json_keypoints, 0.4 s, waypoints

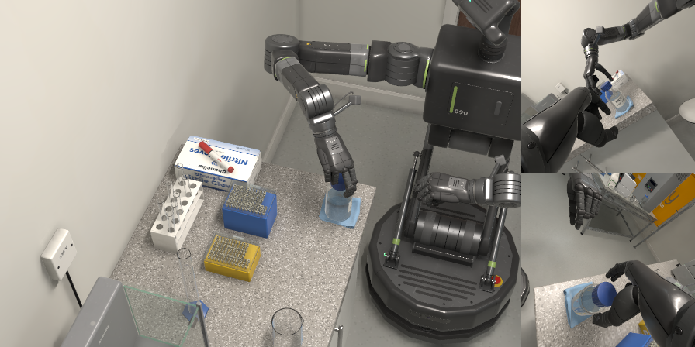R 414 -296 137, 0 0 -100, 71 71 0, 76, tips 15 1 125, 23 92 126, 7 92 126, -10 40 64, -22 40 58. L 400 -85 120, -1 -51 -86, 0 86 -51, 15, tips 15 -26 124, 15 -68 125, 7 -43 74, -10 -40 66, -22 -39 59. Camera 1657 -26 1650, -61 -24 -76, -32 95 -4
{"right": {"points": [413.8, -296.3, 256.8, 379.8, -330.3, 136.8, 447.8, -262.6, 136.7], "thumb": [15.1, 1.2, 124.5], "index": [23.3, 92.0, 125.9], "middle": [6.7, 92.4, 125.8], "ring": [-9.8, 40.5, 63.5], "little": [-21.9, 39.9, 58.0]}, "left": {"points": [400.4, -24.2, 223.4, 399.8, -70.0, 111.2, 399.7, -99.9, 128.7], "thumb": [15.2, -26.1, 124.0], "index": [15.0, -68.0, 125.0], "middle": [6.7, -43.5, 73.5], "ring": [-9.8, -40.1, 66.2], "little": [-21.7, -39.4, 59.0]}}

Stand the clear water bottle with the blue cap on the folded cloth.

{"right": {"points": [414.3, -295.4, 259.5, 380.3, -329.4, 139.5, 448.4, -261.7, 139.4], "thumb": [15.2, 1.3, 124.5], "index": [23.8, 91.8, 125.8], "middle": [6.7, 91.9, 125.8], "ring": [-9.8, 40.5, 64.9], "little": [-21.7, 38.9, 59.3]}, "left": {"points": [400.3, -24.0, 223.5, 399.7, -69.9, 111.3, 399.6, -99.7, 128.8], "thumb": [15.1, -25.7, 124.0], "index": [14.8, -68.0, 125.0], "middle": [6.6, -43.6, 73.7], "ring": [-9.8, -40.0, 66.2], "little": [-21.3, -39.5, 58.5]}}
